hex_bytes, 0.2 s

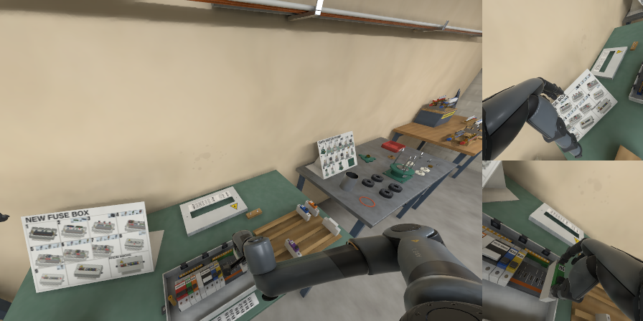R -2 632 305, 0 100 0, -32 0 95, 24, tips 16 18 123, 26 72 125, 6 45 64, -14 42 57. L -545 303 164, 0 100 0, -1 0 -100, 96, tips 17 13 122, 29 -106 123, 6 -107 125, -18 -107 121. Base. Head -14 34. Camera 1605, 0 56 83, 100 0 0

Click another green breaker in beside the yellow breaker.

9B47F88B5800800800E8581280C7F5800800800800800800800800800800800800800800800000800800800800800800800800800800800800800800800800800
